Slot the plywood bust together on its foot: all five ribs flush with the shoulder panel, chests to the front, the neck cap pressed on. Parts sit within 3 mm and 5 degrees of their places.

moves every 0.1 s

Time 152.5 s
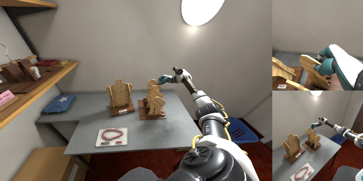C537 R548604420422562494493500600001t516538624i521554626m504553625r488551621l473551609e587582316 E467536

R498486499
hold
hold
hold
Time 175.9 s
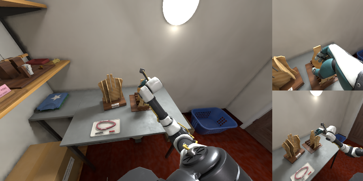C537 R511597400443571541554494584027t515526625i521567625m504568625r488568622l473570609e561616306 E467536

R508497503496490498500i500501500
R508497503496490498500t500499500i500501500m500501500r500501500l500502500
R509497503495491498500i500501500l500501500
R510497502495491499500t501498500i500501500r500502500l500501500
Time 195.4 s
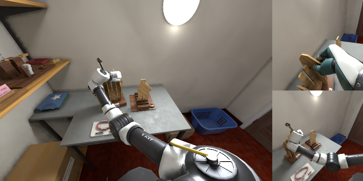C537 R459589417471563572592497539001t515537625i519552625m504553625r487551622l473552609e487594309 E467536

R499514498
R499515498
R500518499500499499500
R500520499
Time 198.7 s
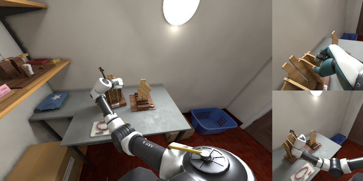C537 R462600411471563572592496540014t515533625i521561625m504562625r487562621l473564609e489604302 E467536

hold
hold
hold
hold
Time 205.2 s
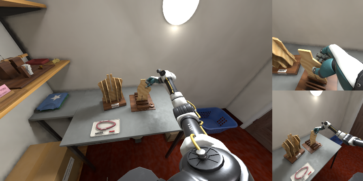C537 R525615425430570489485500599022t515528625i521566626m504565625r487566622l473568609e564592325 E467536

hold
hold
hold
Rt500507500i500494500m500495500r500495500l500496500
hold
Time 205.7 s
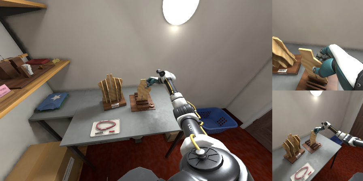C537 R525615425430570489485500599017t515531625i521563626m504563625r487563622l473566609e564592325 E467536

Rt500507500i500494500m500495500r500495500l500495500
R500498498500500499500t500506500i500494500m500495500r500495500l500496500
Rt500506500i500494500m500495500r500495500l500496500
R499498498500500500500t500506500i500494500m500495500r500495500l500496500
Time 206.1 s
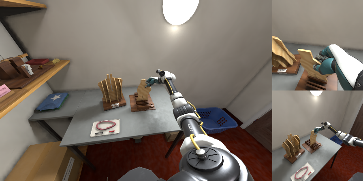C537 R525615425430571489485500599004t515538625i521557626m504557625r487557622l473561609e564592325 E467536

Rt500503499i500497499m500495500r500495500l500496500
Rt500506498i499496499m500499500r500493500l500492500
Rt501513495i499494497m500499498r501498499l500493500
Rt502521493i499491497m500498498r501497499
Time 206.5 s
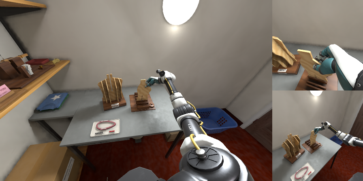C537 R525615425430571489485500599002t515538625i521555626m504556625r487554622l472554609e564592325 E467536

Rt502522492i500491496m500497498r501496498l500499500
Rr501497499
Ri499490496r501496498l501498499
hold
Rt502520492
R500497498
R500495499
R500493499
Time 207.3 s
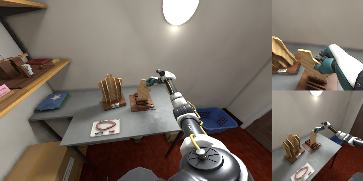C537 R525615425430571489484500599001t515539625i521555626m504556625r488555622l472554609e564592325 E467536

R500489499
R500486498
R501481498
R501477499r500497498l500499500
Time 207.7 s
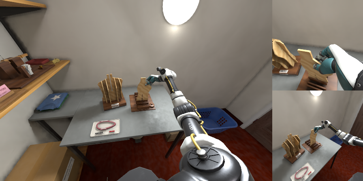C537 R525610425430571489484500599001t515539625i521555626m504556625r488555622l472554609e565591325 E467536

R501474499
R500473498
R499475497
R499477498r500499500
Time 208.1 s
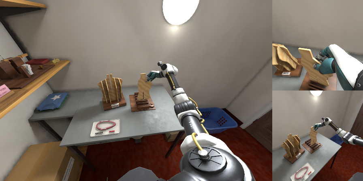C537 R525600425430571489485500599001t515540625i521556626m504556625r487554621l472553609e565588327 E467536

R499486498
hold
hold
Rr501498499l500499500
hold
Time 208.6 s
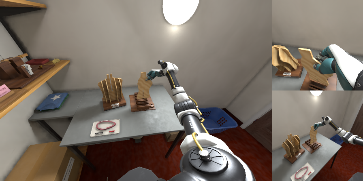C537 R525598425430571489485500599001t515540625i521556626m504556625r487554621l472553609e565587327 E467536

R499494497499501500500
R500487497498503499500
R498478498497505497500
R494469499495508496500
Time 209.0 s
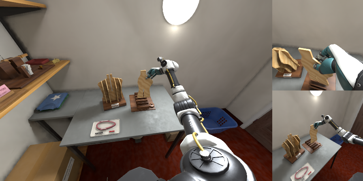C537 R524593425431572490490504599001t515540625i521556626m504556625r488554621l472553609e564586328 E467536

R489465499494509496500
R486463499495510497500
R483464499496511497500
R480466499497511498500
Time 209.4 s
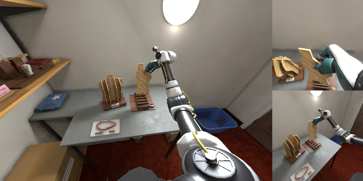C537 R519579426433575495506512599001t515540625i521556626m504556625r488554621l472553609e555583332 E467536

R478466499498511498500
R479467498498510499500
R479467497499510499500t501519493i500488496r500499500l501499499
R479467495499511499500
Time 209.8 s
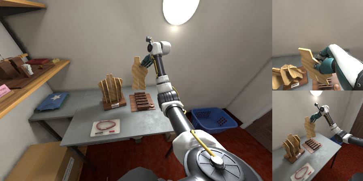C537 R510566426435576503521514597001t515540625i521556626m504556625r488554621l473552609e542578336 E467536

R478467495499511499500
R477467495499511500500
R476467495500512500500r500498499l499500500
R476469495500512499500
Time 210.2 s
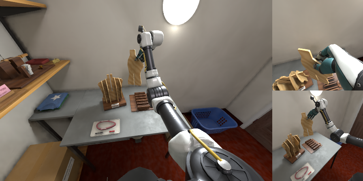C537 R502555425436576512535514593001t515540625i522556626m504555625r488554622l473553609e528572337 E467536

R476470494500512499500
R475471493500512499500
R475473491501512499500
R474474489501512499500
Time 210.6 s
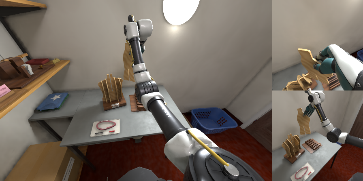C537 R491543423441577525552513584001t515540625i522556626m504555625r487554621l472553609e514564336 E467536

R474474488502512499500l501499500
R474474489502512499500
R473474489503513499500
R473475490504513498500
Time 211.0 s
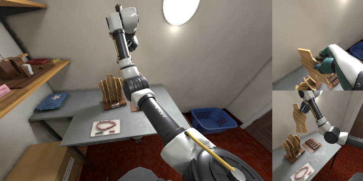C537 R481533420447576538567510573001t515540625i522556626m504555625r487554621l473553609e501556332 E467536

R471477490505513498500
R469479488505513498500
R465483488506513498500
R464488488507513498500
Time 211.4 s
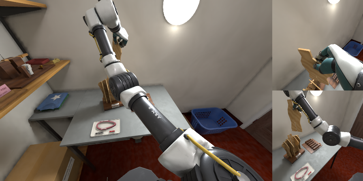C537 R468525416458574552580503560001t515540625i522556626m504555625r487554621l473553609e490548325 E467536

R464493489508513498500
R464497489509512499500
R468500490509510499500
R474504491507508499500
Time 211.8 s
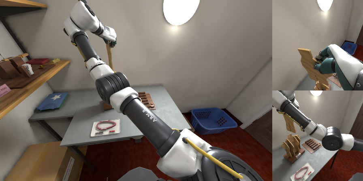C537 R455525413470568566589494546001t515540625i522556626m504555625r487554621l473553609e481545318 E467536

R482504493505506500500
R488504495504504500500
R493502496503502500500
hold
